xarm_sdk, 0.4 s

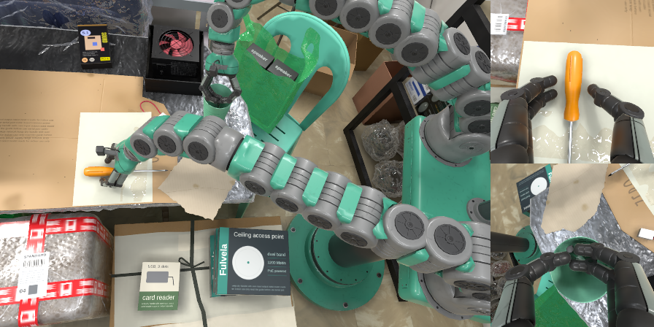R 755 -113 129, -19 49 -85, 98 0 -22, 0, tips 0 -11 130, 12 10 131, -12 3 129. L 993 155 26, 51 19 -84, 35 -94 0, 46, tips 0 32 145, 12 -31 147, -12 -31 147. Camera 703 453 948, -8 -44 -90, -95 -24 20
right.set_servo_cartesian([754.7, -113.4, 128.8, -165.4, -28.8, 83.1])
right.set_gripper_position(0)
right.move_thumb(0.0, -10.7, 130.3)
right.move_index(11.5, 9.7, 131.4)
right.move_middle(-11.5, 2.6, 129.3)
left.set_servo_cartesian([992.6, 155.3, 26.2, -180.0, -33.1, 20.7])
left.set_gripper_position(307)
left.move_thumb(0.0, 32.0, 145.5)
left.move_index(11.5, -30.6, 146.6)
left.move_middle(-11.5, -30.7, 146.5)

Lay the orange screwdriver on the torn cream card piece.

right.set_servo_cartesian([754.8, -113.5, 128.8, -165.6, -28.7, 83.2])
right.set_gripper_position(3)
right.move_thumb(0.0, -9.8, 129.3)
right.move_index(11.5, 8.6, 130.4)
right.move_middle(-11.5, 3.1, 129.6)
left.set_servo_cartesian([992.6, 155.0, 26.1, -180.0, -33.1, 20.7])
left.set_gripper_position(223)
left.move_thumb(0.0, 24.0, 145.5)
left.move_index(11.5, -22.6, 146.6)
left.move_middle(-11.5, -22.7, 146.5)
